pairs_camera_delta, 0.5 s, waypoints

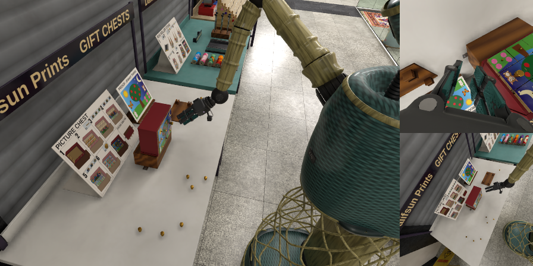R -87 -74 1405, -81 49 31, -41 -10 -91, 29. Base. Camera 987, 5 -75 -66

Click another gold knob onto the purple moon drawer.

position x=-58 y=+1 z=+37 rotation rx=+14.5 ry=+4.0 rz=-30.0 | base forward=+0 left=+0 turn_left=+0.0
